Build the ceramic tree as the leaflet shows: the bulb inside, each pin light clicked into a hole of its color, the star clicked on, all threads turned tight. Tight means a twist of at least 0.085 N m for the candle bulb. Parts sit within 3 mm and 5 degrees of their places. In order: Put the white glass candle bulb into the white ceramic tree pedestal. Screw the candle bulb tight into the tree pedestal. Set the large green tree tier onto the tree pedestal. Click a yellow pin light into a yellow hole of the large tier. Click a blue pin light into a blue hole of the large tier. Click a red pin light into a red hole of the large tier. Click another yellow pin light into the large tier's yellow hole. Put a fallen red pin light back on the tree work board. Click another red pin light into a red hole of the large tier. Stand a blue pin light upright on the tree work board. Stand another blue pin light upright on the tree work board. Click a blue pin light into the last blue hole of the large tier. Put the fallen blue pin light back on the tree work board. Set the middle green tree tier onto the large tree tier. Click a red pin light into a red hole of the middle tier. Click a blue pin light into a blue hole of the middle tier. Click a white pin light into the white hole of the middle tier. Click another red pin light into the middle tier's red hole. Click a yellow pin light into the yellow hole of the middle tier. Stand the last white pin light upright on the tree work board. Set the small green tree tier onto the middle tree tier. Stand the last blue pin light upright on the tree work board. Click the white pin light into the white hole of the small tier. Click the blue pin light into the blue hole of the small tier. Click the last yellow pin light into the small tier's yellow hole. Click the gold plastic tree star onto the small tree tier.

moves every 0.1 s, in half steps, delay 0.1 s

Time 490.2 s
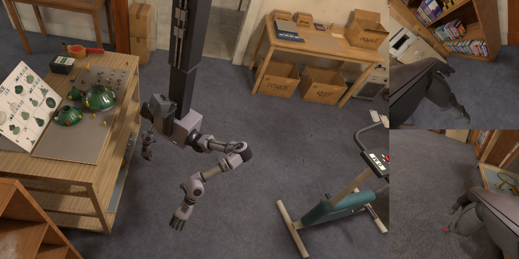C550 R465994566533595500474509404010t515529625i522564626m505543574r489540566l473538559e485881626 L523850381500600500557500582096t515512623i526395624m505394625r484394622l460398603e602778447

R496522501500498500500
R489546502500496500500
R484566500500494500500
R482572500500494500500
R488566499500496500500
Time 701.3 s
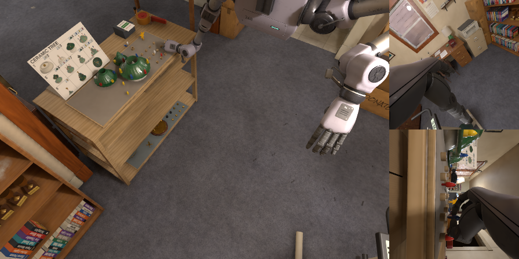C560 R447819607475555580405470490002t516533608i522555610m505544566r488542559l472539553e520727574 L596678346500600500555500584096t515512623i526395624m505394625r484394622l460398603e674606415

R501500504477498498500m500500502
R501500502485498500500
hold
hold
hold
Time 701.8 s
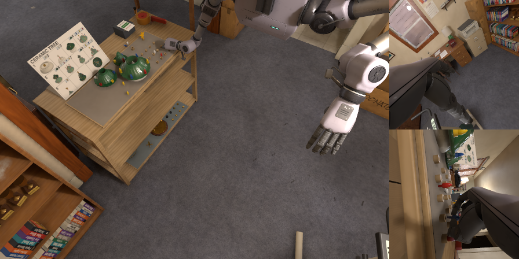C560 R447819607474564572405469492002t516533608i522555610m505544568r488541560l473539554e521724578 L596678346500600500555500584096t515512623i526395624m505394625r484394622l460398603e674606415

hold
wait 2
R501500498502500493500
R503502495503500489500
R501500498504500491500
R500500500501500496500
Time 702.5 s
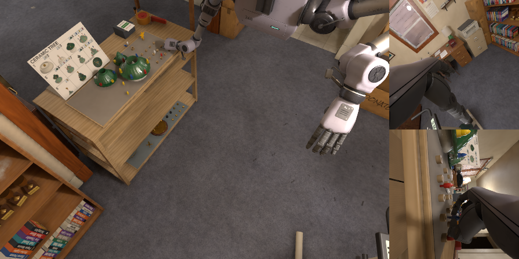C560 R448819607477564573404474492002t516533608i522555610m505544568r488541560l473539554e521723579 L596678346500600500555500584096t515512623i526395624m505394625r484394622l460398603e674606415

R500500500
hold
hold
hold
R499502498504500501500
R501506498507500502500
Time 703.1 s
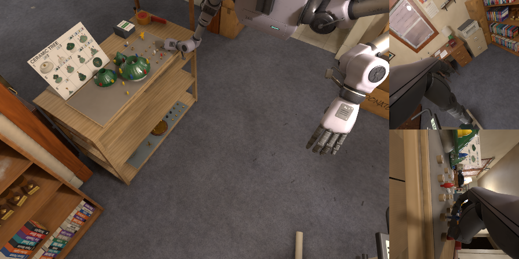C560 R448819607477564574403475492002t516533608i522555610m505544568r488541560l473539554e521723579 L596678346500600500555500584096t515512623i526395624m505394625r484394622l460398603e674606415

R501508498509500502500
R500506500507500502500
R498504501507500502500
R500504500
R502504499
